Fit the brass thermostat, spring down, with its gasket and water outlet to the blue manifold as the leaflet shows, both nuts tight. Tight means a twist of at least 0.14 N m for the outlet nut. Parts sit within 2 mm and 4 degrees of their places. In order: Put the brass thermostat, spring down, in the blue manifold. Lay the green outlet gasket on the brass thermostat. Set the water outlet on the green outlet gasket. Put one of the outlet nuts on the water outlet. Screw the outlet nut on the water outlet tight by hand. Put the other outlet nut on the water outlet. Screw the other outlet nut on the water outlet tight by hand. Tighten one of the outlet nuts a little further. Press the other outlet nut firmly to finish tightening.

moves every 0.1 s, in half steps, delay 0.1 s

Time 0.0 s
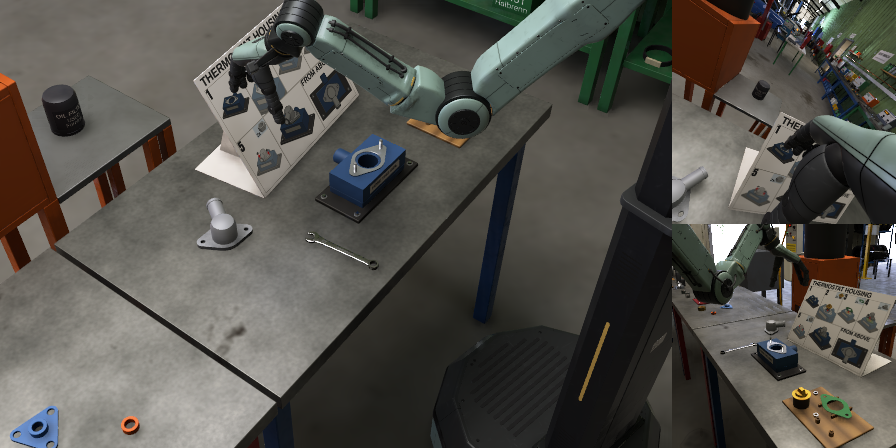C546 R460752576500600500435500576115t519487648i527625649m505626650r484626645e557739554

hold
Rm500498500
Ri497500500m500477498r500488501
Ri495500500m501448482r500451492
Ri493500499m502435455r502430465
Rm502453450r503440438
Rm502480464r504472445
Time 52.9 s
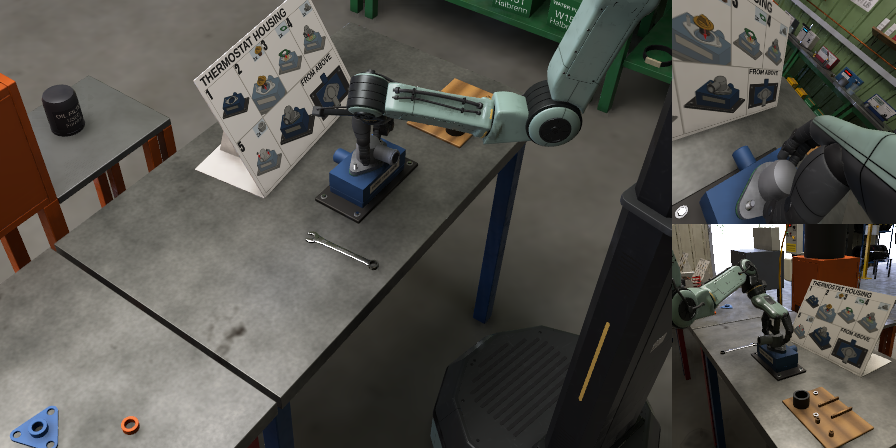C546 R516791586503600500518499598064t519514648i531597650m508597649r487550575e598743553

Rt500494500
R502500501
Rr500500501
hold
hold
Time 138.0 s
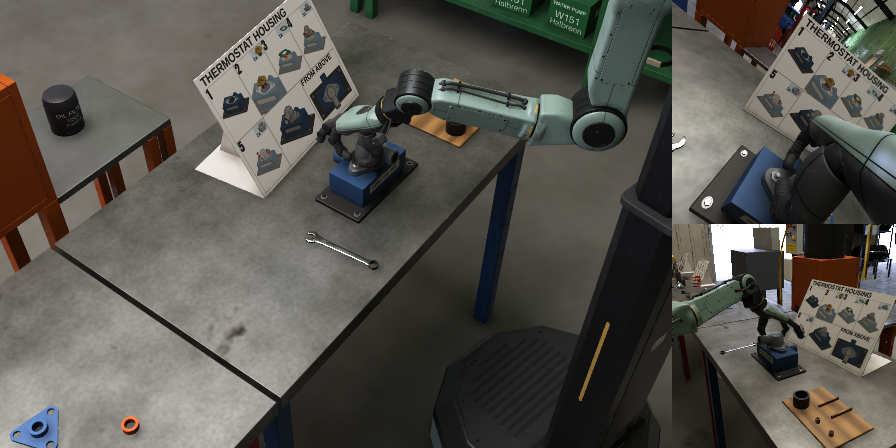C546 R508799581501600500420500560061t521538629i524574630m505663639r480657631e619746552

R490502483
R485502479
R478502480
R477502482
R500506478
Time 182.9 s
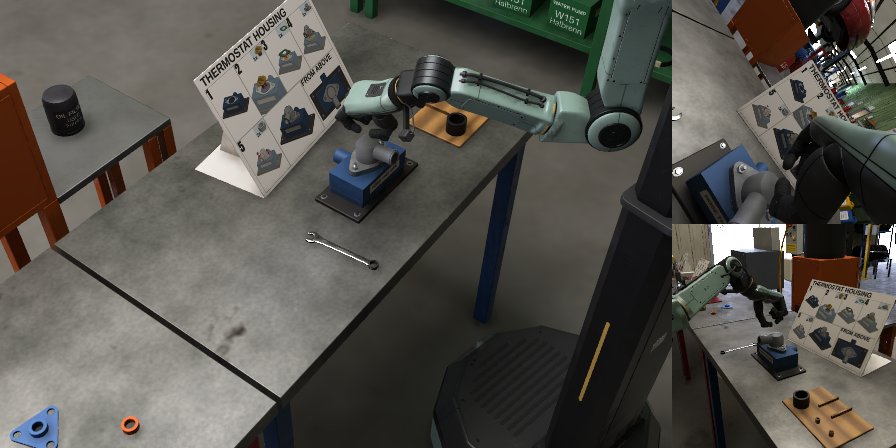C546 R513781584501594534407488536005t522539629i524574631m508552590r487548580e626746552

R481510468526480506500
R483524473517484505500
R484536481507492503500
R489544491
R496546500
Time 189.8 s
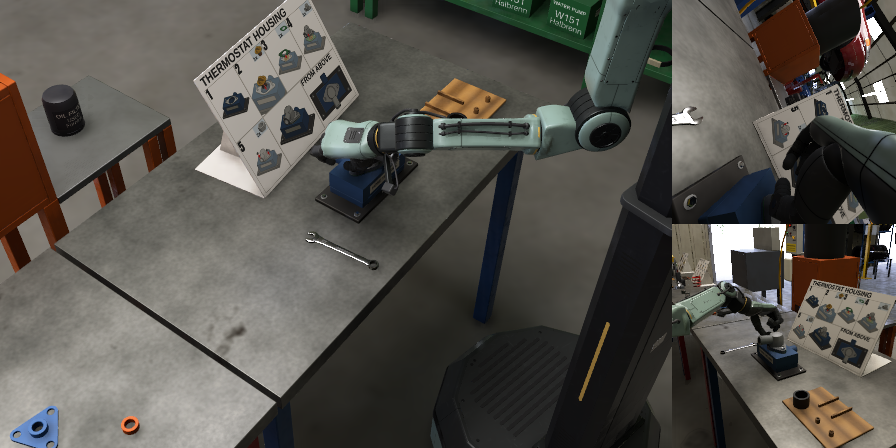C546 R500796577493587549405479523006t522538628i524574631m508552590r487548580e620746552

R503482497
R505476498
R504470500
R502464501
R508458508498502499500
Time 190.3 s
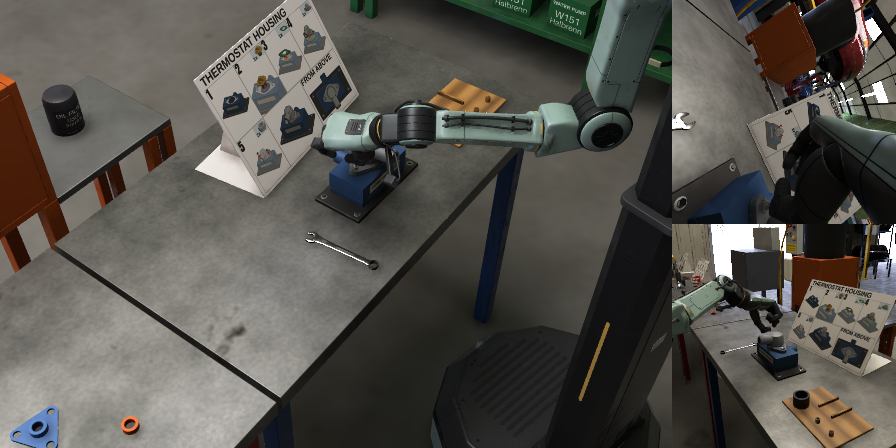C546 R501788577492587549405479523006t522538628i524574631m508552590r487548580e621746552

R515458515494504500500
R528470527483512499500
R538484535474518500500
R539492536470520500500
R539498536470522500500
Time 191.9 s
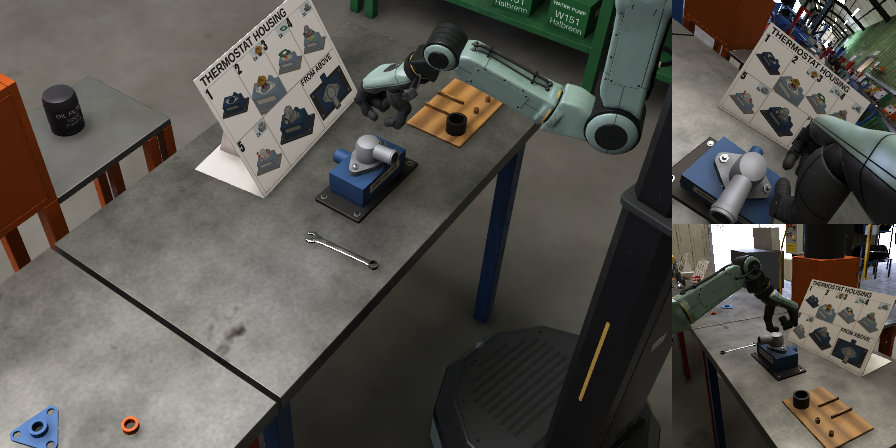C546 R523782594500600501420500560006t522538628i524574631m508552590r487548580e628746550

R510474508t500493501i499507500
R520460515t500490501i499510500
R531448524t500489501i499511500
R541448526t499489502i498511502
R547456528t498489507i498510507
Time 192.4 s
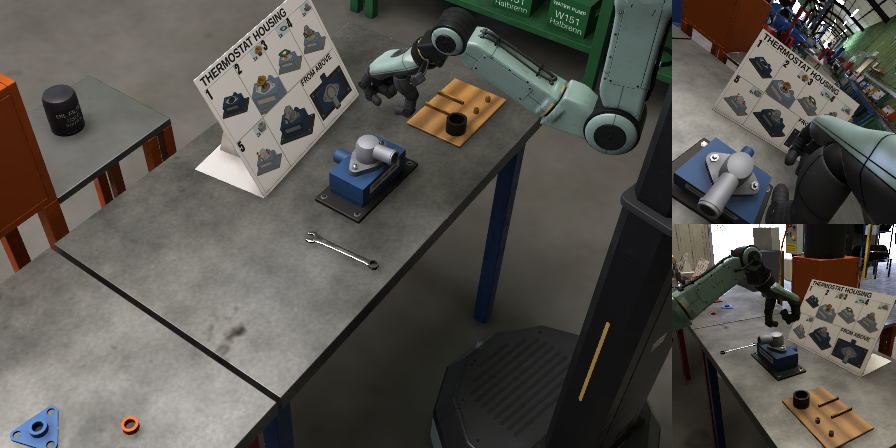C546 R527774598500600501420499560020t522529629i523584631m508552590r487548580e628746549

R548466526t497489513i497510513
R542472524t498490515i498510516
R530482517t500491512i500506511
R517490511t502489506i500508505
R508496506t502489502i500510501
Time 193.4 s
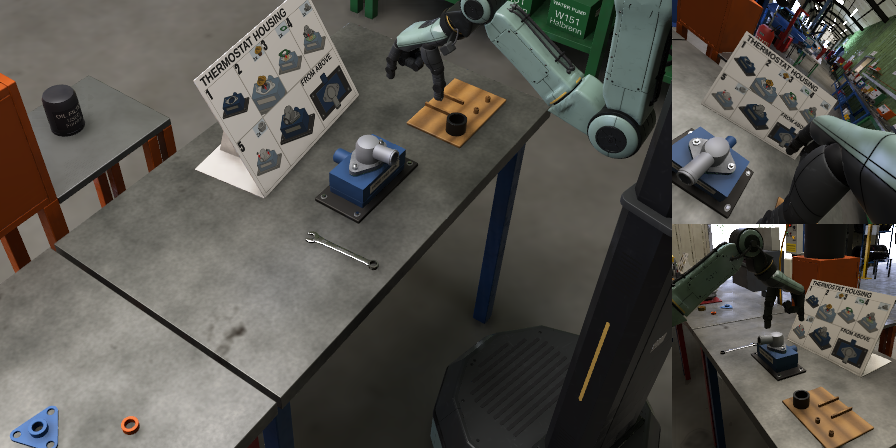C546 R540764605500600501420500560072t520494649i519619650m508552590r487548580e630745546

hold
Rt500499500
Ri500501500
hold
hold
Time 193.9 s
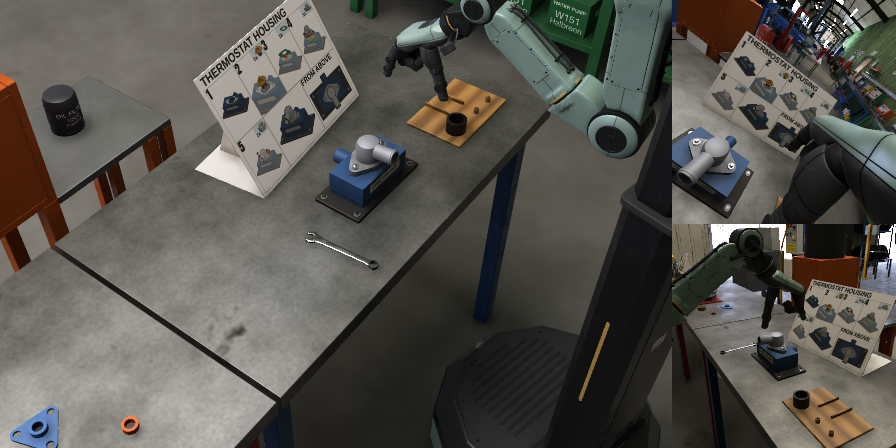C546 R540764605500600501420500560083t519487647i519626648m508552590r487548580e630745546

hold
hold
hold
hold
hold
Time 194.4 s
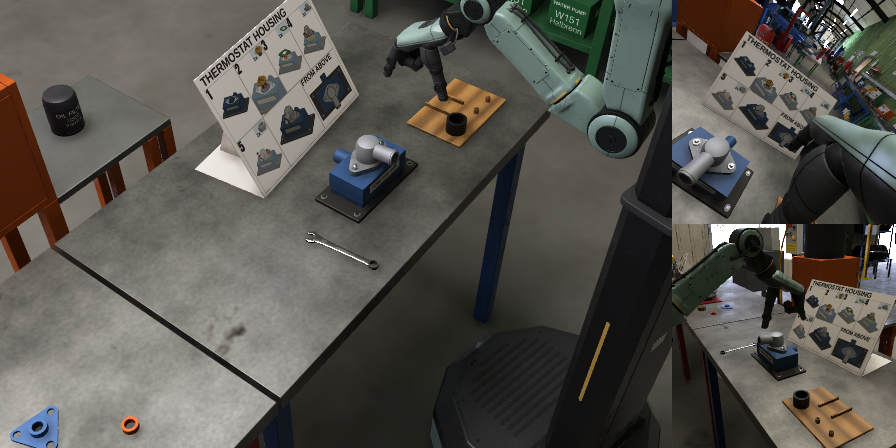C546 R540764605500600501420500560083t519487647i519625648m508552590r487548580e630745546

hold
hold
hold
hold
hold
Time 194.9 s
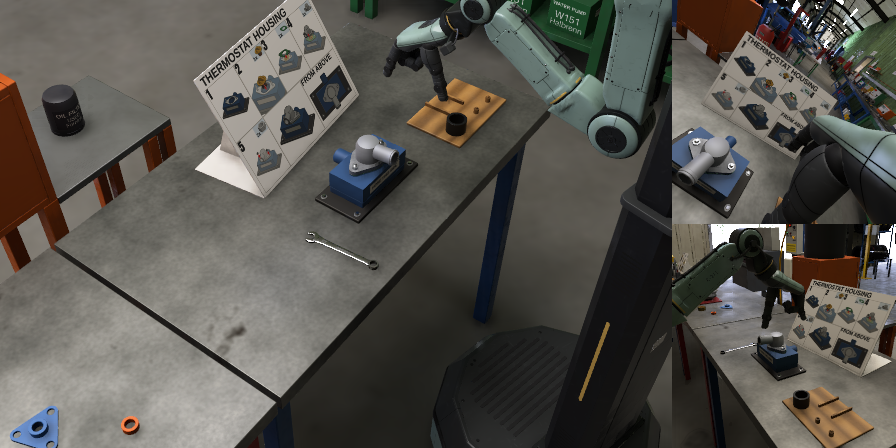C546 R540764605500600501420500560083t519487647i519625648m508552590r487548580e630745546

done
